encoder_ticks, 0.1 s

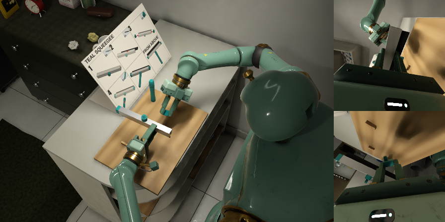R joints 54 54 -53 109 -107 73 72, 479 -154 119, 12 68 -73, -76 -41 -50, 25. L joints 43 25 -51 90 140 -52 21, 473 -46 145, 1 -100 -1, 0 1 -100, 25. Torso joints 299. Base. Camera 131 428 1090, 29 -49 -82, -88 -48 -2
2667,2658,1450,3284,829,2877,2868,25,2536,2333,1466,3073,3637,1453,2285,25,299,0,0,2048

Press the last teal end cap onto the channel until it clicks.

2443,2733,1568,3396,1039,2666,2610,0,2535,2333,1467,3072,3638,1453,2282,0,299,0,0,2048
